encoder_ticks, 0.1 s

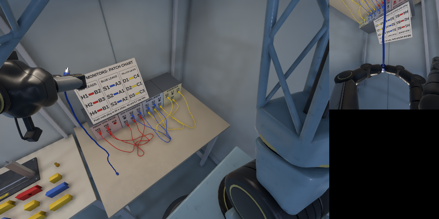R joints 15 17 74 123 104 -88 -139, 558 214 715, 68 -56 -47, 64 77 1, 6, tips 0 -18 158, 30 123 158, 0 12 161, -30 126 155. Torso joints 817. Camera 142 217 952, 51 -42 -75, -64 -77 0
2223,2242,2895,3443,3230,1043,463,6,0,-18,158,30,123,158,0,12,161,-30,126,155,817

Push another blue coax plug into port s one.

2256,2209,2918,3420,3250,1052,421,0,0,-2,148,30,123,159,0,-14,143,-30,126,155,818
